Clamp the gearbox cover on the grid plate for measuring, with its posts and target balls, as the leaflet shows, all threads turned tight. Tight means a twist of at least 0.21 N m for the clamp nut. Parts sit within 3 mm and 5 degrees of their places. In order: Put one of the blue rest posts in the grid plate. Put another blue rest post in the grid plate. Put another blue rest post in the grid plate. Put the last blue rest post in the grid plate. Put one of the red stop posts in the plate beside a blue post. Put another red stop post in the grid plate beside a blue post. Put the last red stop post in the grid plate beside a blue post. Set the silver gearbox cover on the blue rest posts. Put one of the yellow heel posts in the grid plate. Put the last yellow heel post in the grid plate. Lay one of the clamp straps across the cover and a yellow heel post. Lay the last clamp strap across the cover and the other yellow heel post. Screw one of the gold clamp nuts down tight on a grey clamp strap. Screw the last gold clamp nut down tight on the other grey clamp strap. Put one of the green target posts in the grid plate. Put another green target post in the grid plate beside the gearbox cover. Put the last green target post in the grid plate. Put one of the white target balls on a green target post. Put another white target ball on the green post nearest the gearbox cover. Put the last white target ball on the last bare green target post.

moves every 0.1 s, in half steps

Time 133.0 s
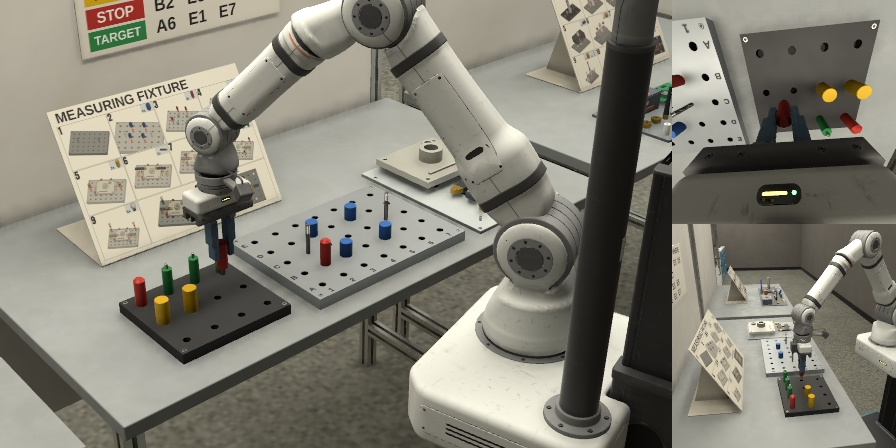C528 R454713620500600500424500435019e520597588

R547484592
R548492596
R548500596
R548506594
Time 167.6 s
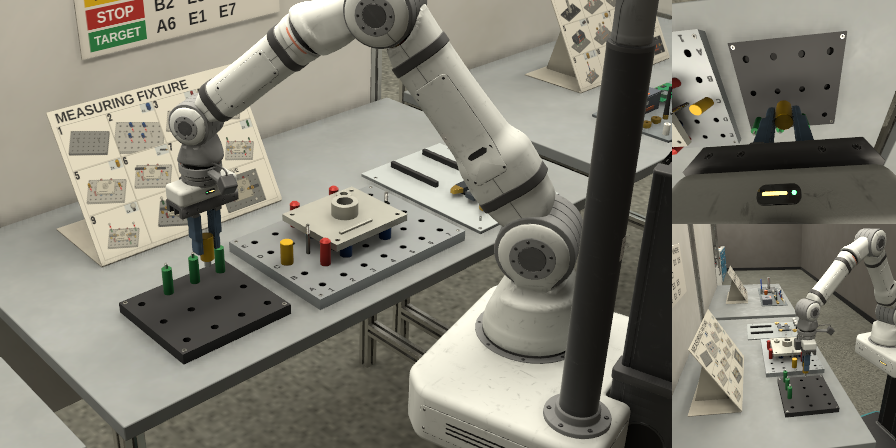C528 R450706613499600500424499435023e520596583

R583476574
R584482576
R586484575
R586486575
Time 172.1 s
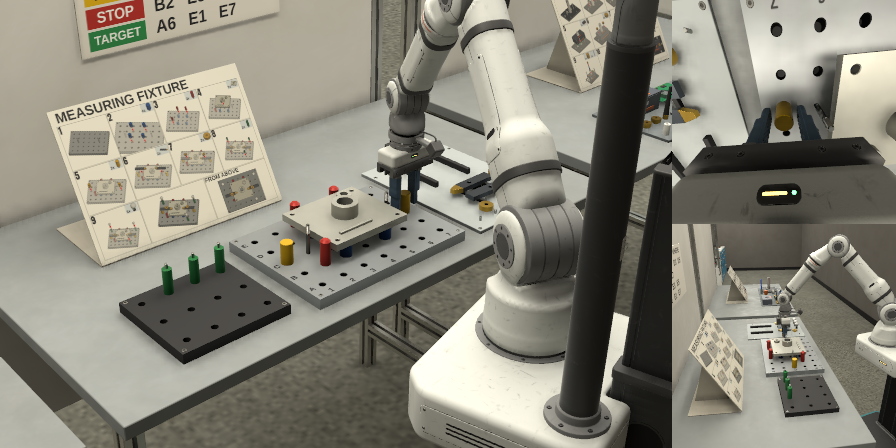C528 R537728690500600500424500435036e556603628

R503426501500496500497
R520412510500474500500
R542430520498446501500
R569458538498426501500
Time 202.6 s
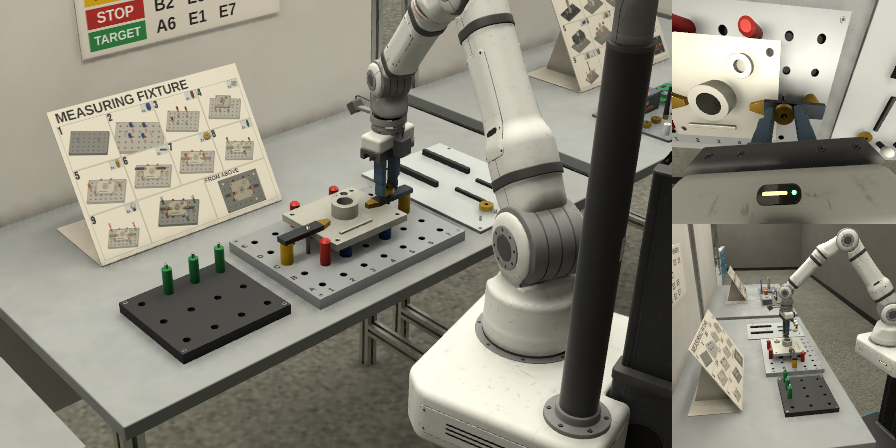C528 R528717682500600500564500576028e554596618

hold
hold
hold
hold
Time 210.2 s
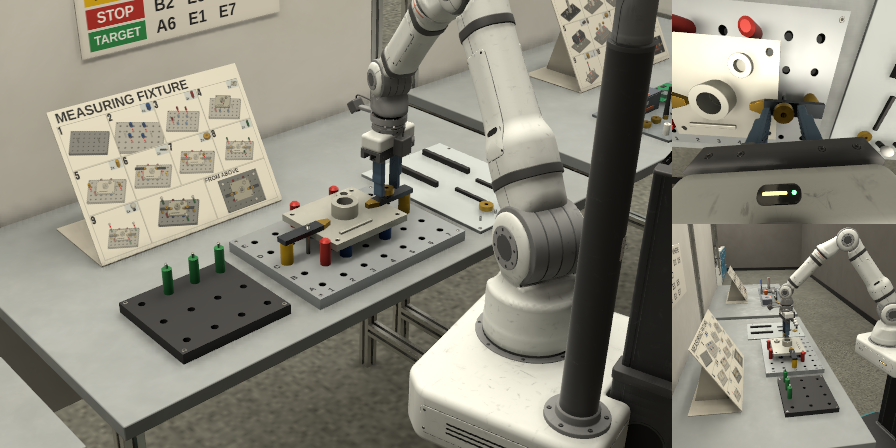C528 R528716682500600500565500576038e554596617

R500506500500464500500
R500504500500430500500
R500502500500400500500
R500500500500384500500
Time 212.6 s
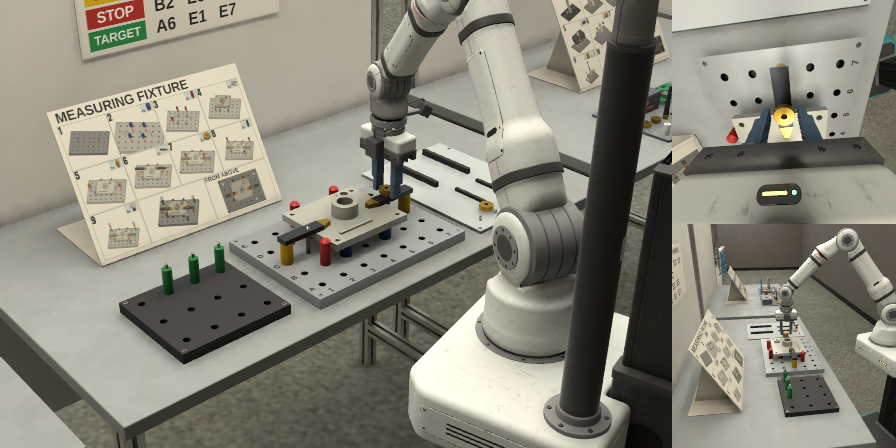C528 R528717682500600500571500430038e554596618

R499498498500384500500
R499500498501396502500
R500500500501416502500
R501500502500450500500
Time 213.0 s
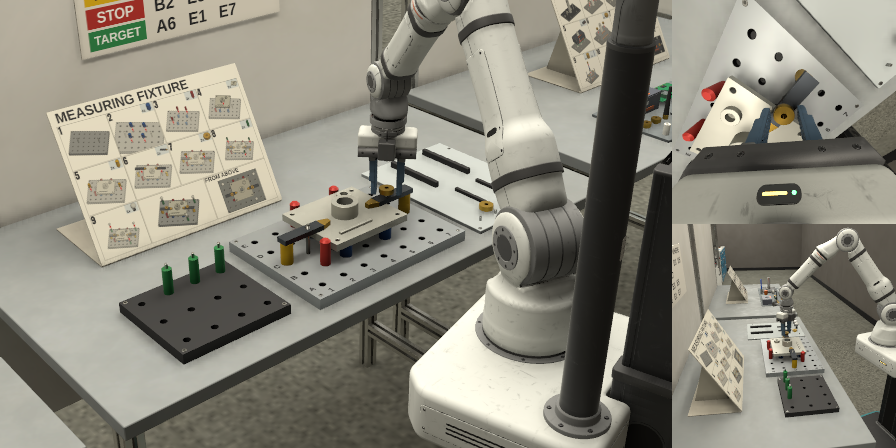C528 R528717682500600500600500495038e554596618

hold
hold
R499500498500500500462
hold
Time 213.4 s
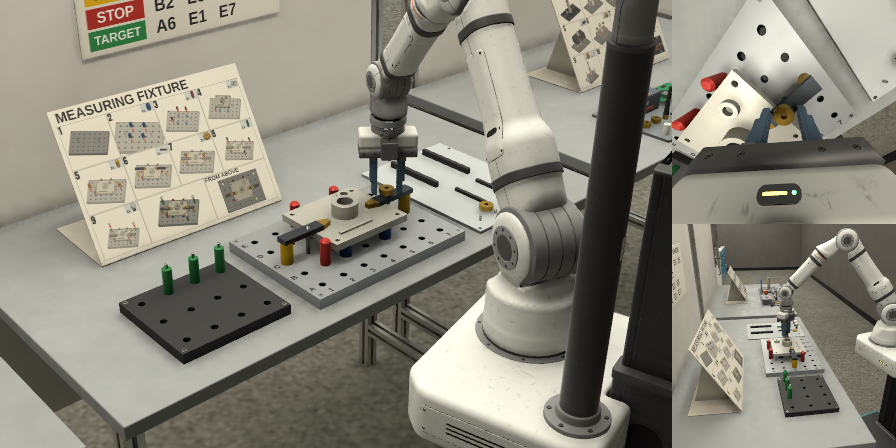C528 R528717682500600500600500504038e554596618

hold
hold
hold
hold
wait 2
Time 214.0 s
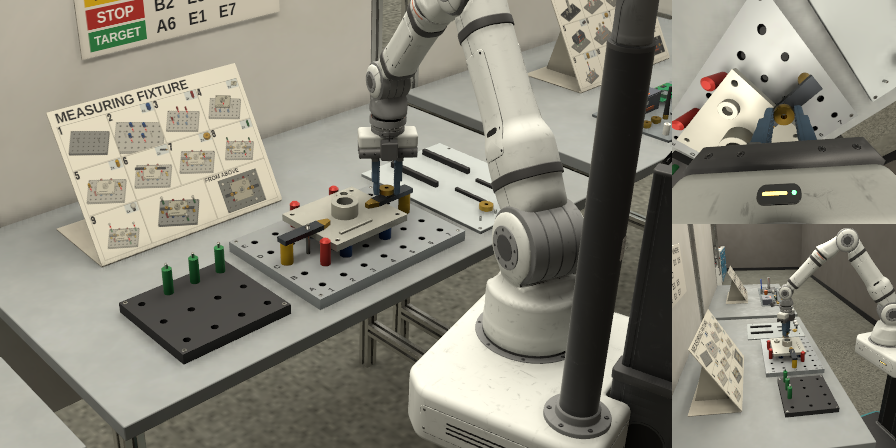C528 R528717682500600500600500504029e553596618

R500498500500548500500
R500498500500594500500
R500498500500618500500
R500498500500618500500
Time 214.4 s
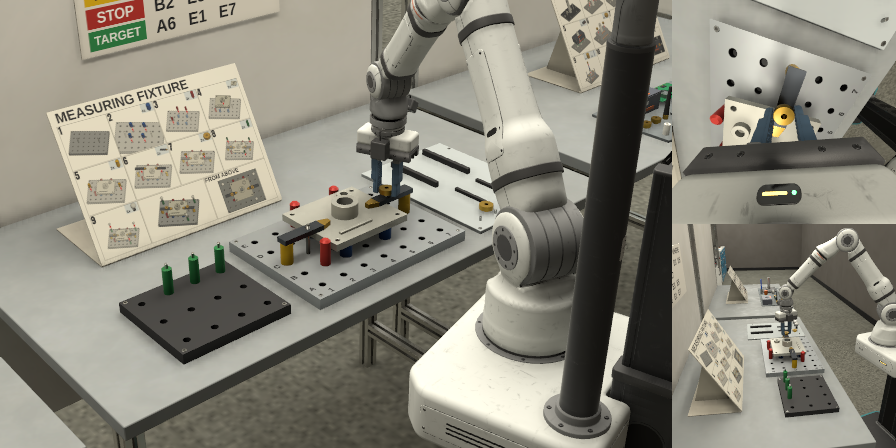C528 R528717682500600500583500444029e554596618

R500498500500618500500
R500498500499618498500
R500498500499618498500
R500498500500618500500
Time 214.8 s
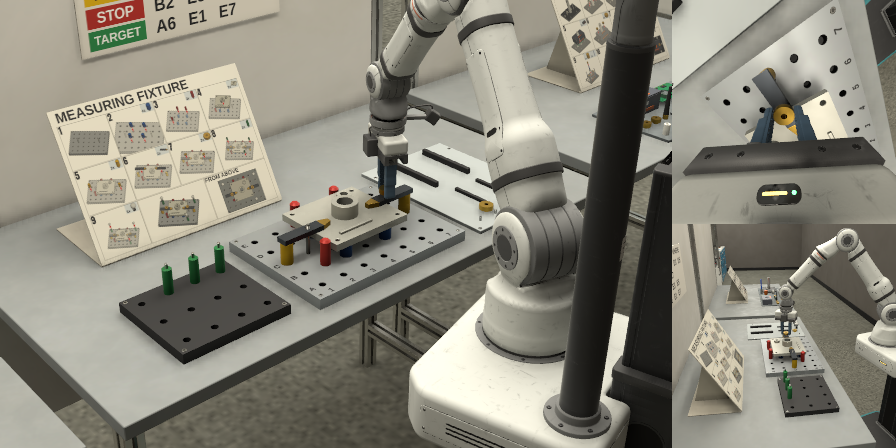C528 R528717682500600500525500403029e554596618

R500498500500620500500
R500498500500620500500
R500498500499618498500
R500498500500618500500
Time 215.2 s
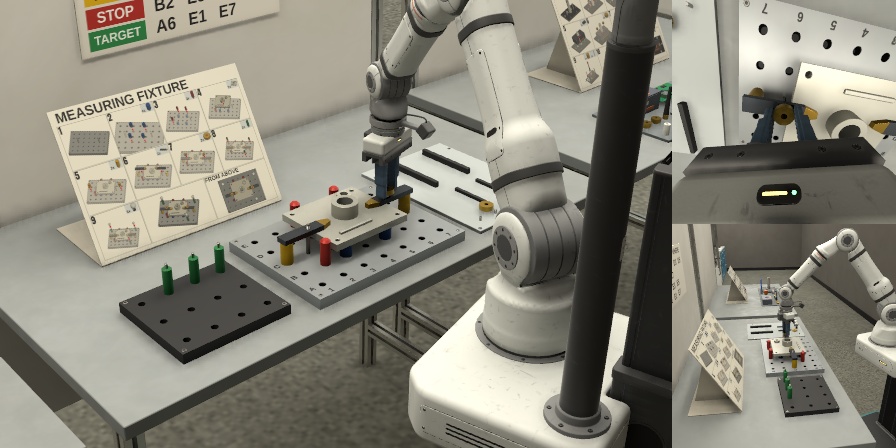C528 R528717682500600500436500423029e554596618

R500498500500618500500
R502498499500618500500
R502498499500620500500
R502498499500620500500
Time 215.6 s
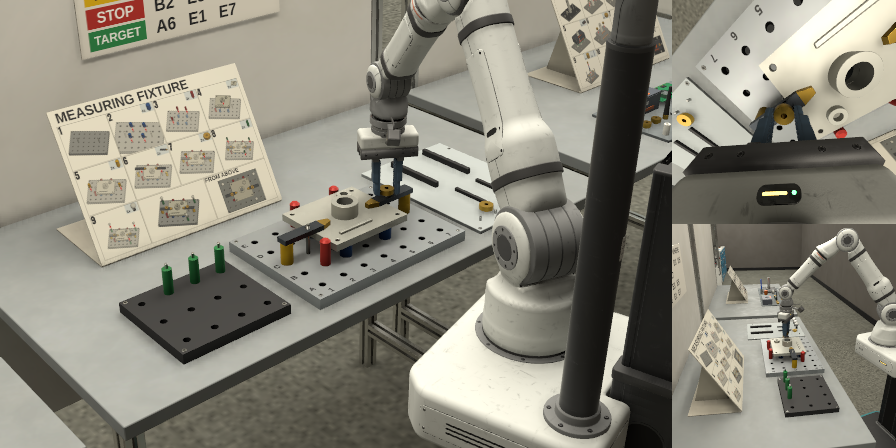C528 R528717682500600500400500496028e554596618

R502498499499618498500
R500498500499618498500
R500498500499618498500
R500498500500618500500
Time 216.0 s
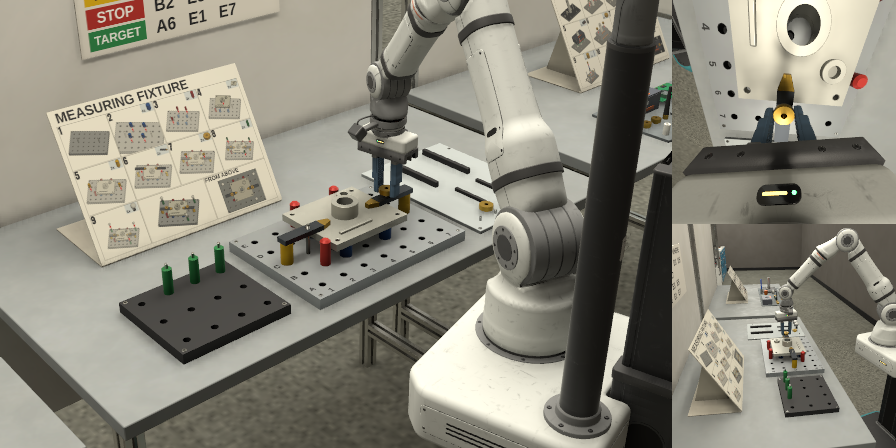C528 R528717682500600500430500571028e554596618

R500498500500618500500
R500498500500620500500
R500498500499620498500
R500498500499618498500
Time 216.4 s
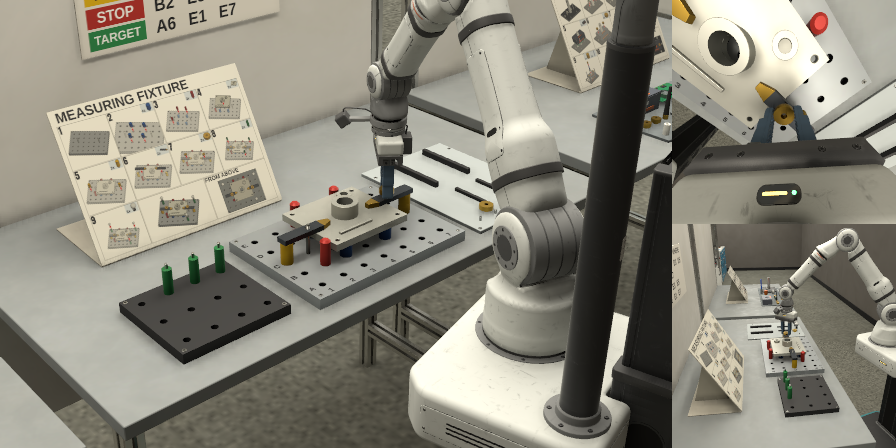C528 R528717682500600500506500600028e554596618

R500498500500618500500
R500498500500612500510
R500498500500572500500
R500498500500530500500
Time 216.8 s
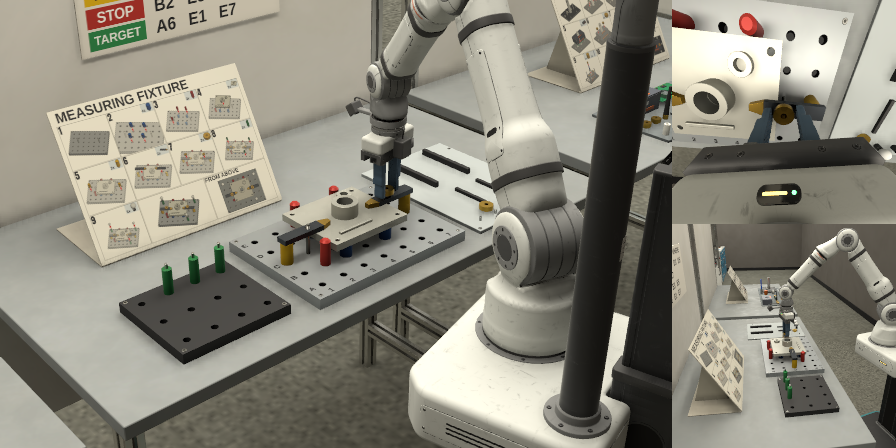C528 R528717682500600500564500577038e554596618

R500498500
hold
hold
hold
R502500499500452500500
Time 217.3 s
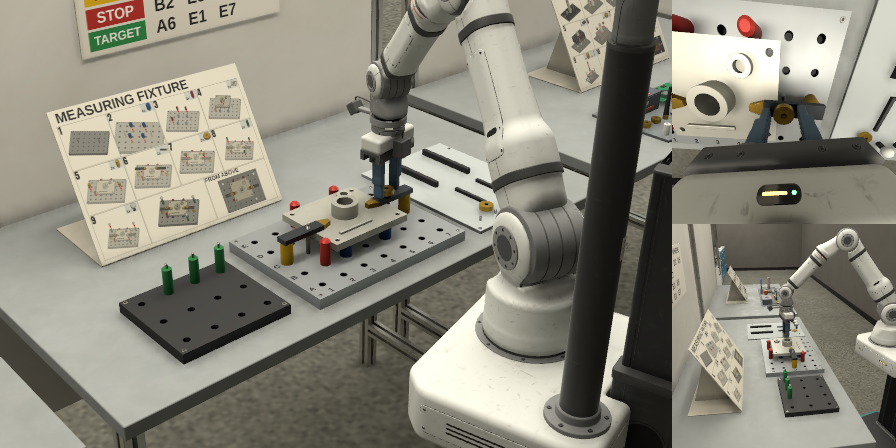C528 R528717682500600500563500578038e554596618

R500500500500406500500
R500500500500384500500
R500500500500382500500
R500500500498382501500
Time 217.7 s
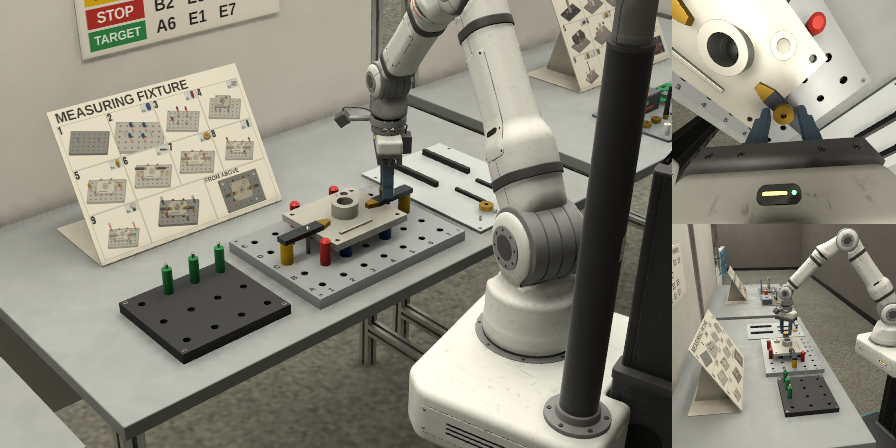C528 R528717682500600500487500599038e554596618

R500500500498382501500
R500500500501382502500
R502500499501380502500
R502498499500380500500
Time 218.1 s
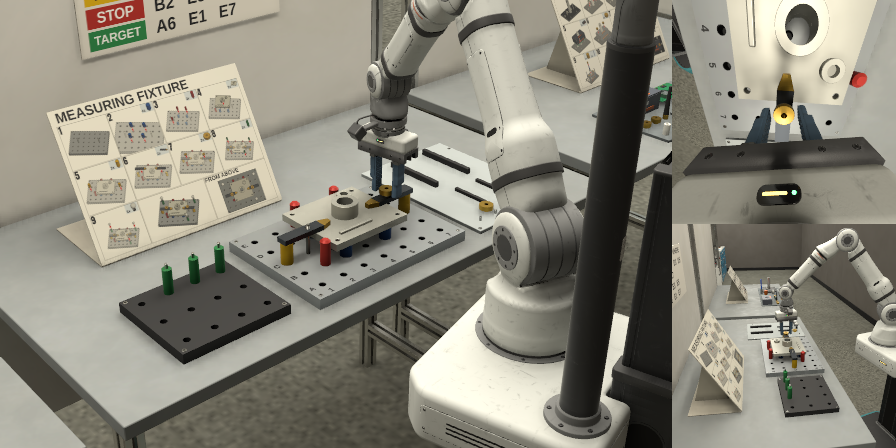C528 R528717682500600500424500565038e554596618

R500500500500382500500
R500500500500382500500
R499500498500382500500
R500498500500382500500
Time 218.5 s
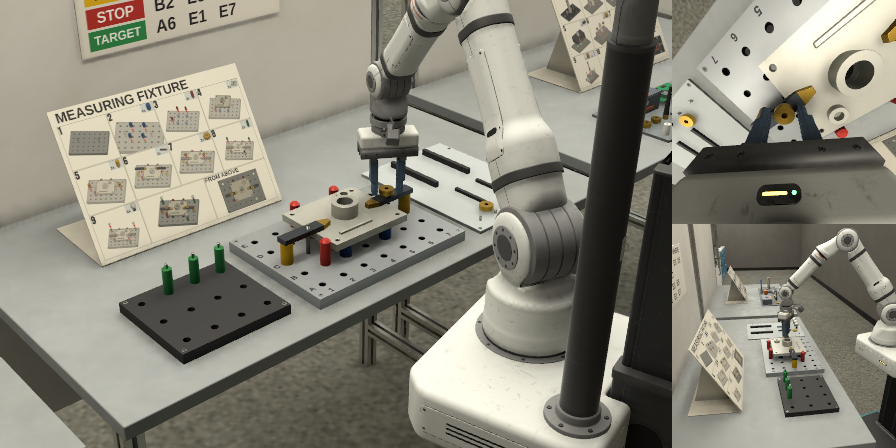C528 R528717682500600500403500477038e554596618

R500500500500382500500
R500500500501382502500
R500500500498380501500
R500498500500380500500
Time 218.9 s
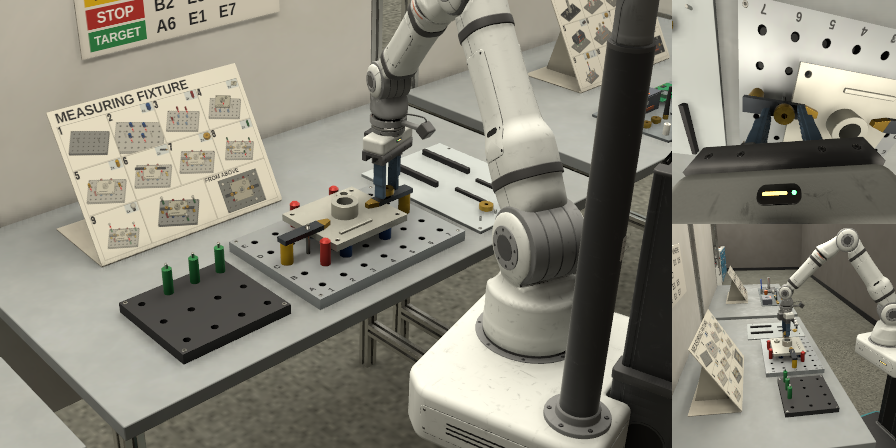C528 R528717682500600500453500412038e554596618

R500500500500382500500
R502500499501382502500
R500500500500382500500
R500500500500382500500
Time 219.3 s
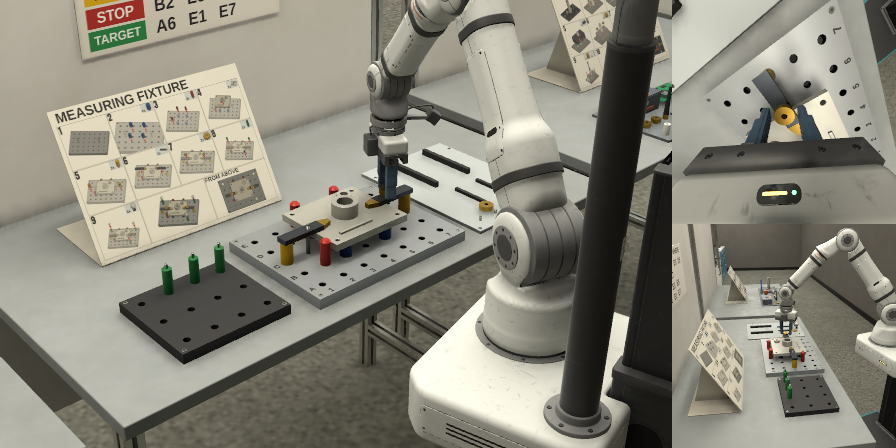C528 R528717682500600500533500406038e554596618

R500500500500382500500
R500498500501382502500
R500498500501382502500
R500500500500382500500
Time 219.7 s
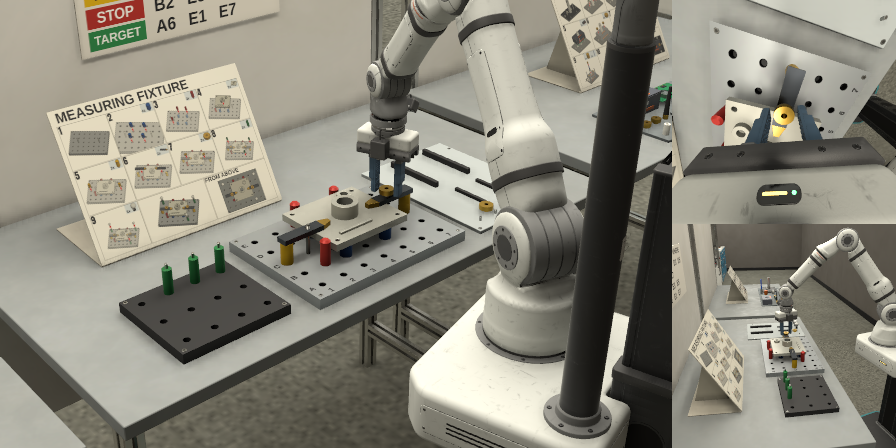C528 R528717682500600500588500452038e554596618

R500500500500388500500
R500500500500428500500
R502500499500470500500
hold
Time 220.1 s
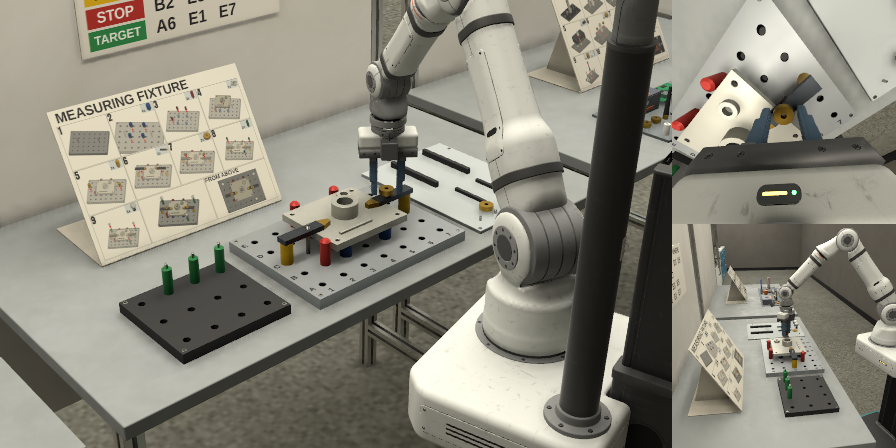C528 R528717682500600500600500504038e554596618

R500500500500500500462
hold
hold
hold
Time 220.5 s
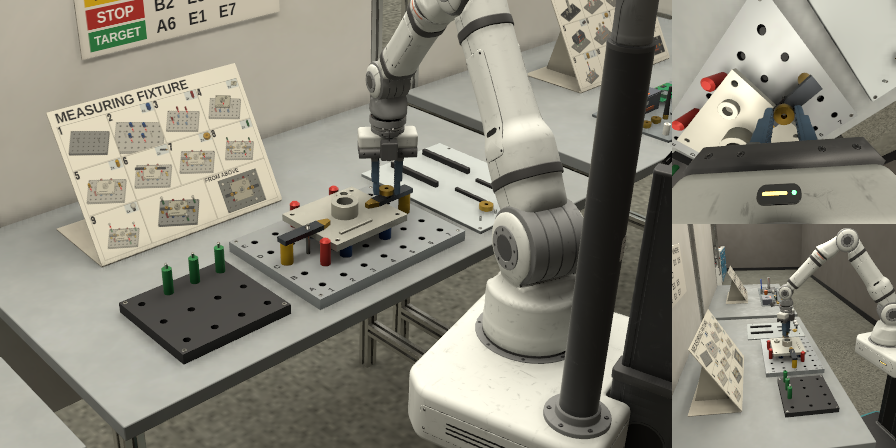C528 R528717682500600500600500503030e553596618

hold
hold
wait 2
R500498500500546500500
R500498500500594500500
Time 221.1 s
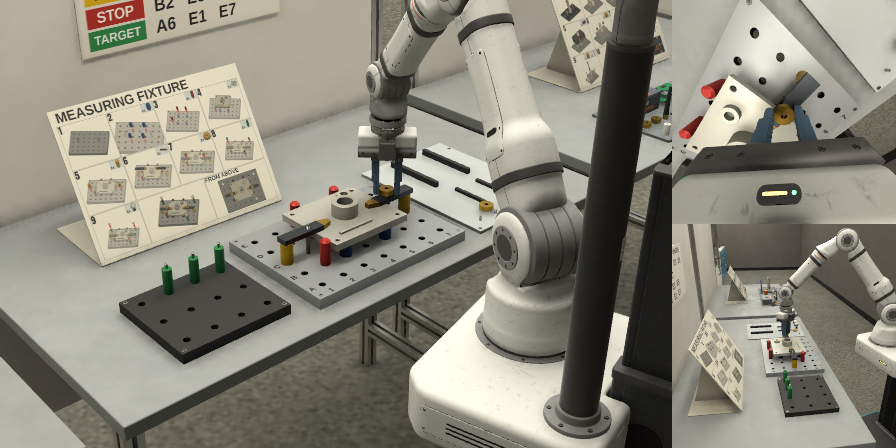C528 R528717682500600500599500483029e553596618

R500498500500618500500
R500498500500618500500
R500498500500618500500
R500498500500618500500
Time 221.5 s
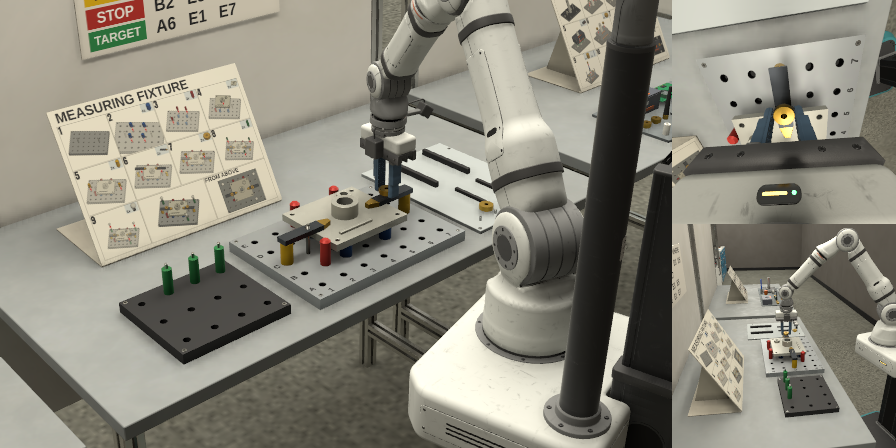C528 R528717682500600500554500416029e554596618

R500498500499618498500
R500498500499618498500
R500498500499620498500
R500498500500620500500
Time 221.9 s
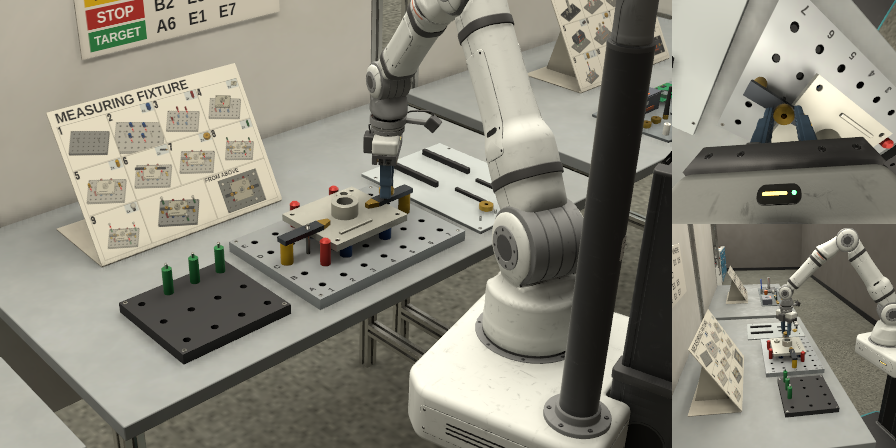C528 R528717682500600500483500401029e554596618

R500498500500618500500
R500498500500618500500
R500498500500618500500
R501498502500620500500
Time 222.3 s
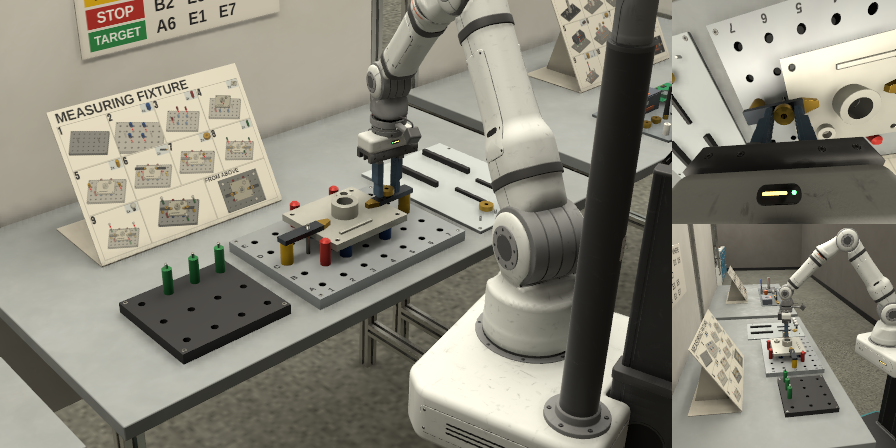C528 R528717682500600500411500455029e554596618

R501498502499620498500
R501498502499618498500
R501498502499618498500
R501498502502618499500
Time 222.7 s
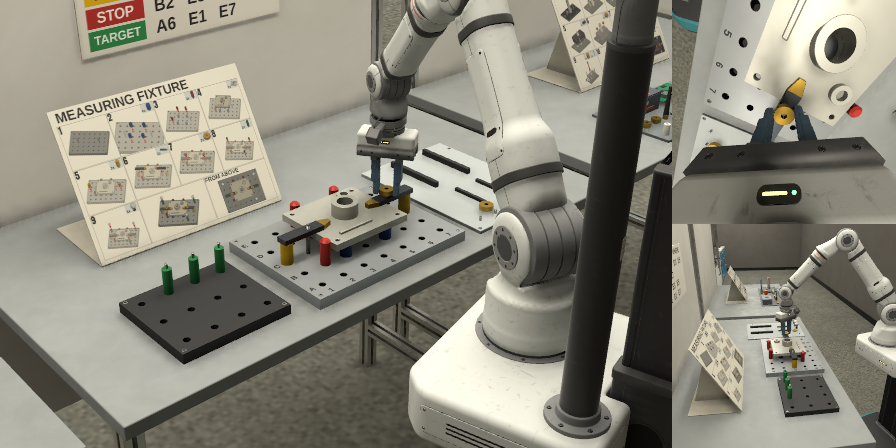C528 R528717682500600499404500527029e554596618

R501498502502618499500
R501498502499618498500
R501498502500620500500
R501498502500620500500
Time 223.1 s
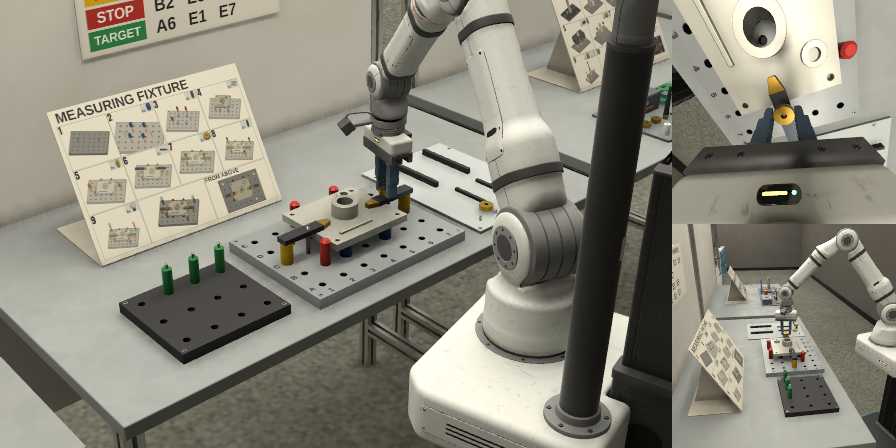C528 R528717682500600500465500594029e554596618

R503498501499618498500
R503498501499618498500
R502498499499618498500
R502498499500612500510
